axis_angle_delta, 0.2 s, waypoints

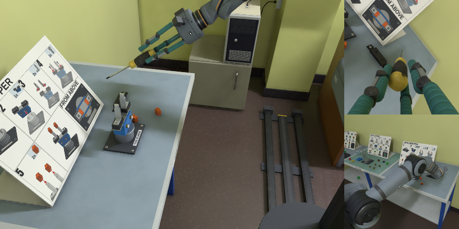R 705 -212 163, 80 23 -54, 55 6 83, 37. Base. Camera 436 707 733, 15 -73 -67, -98 -19 -1

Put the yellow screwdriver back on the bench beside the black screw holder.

position: 5.3 -4.4 -8.7; rotation: 0.00 -1.00 0.08 16.2; gripper: 3.2
base: 0.0 0.1 0.0
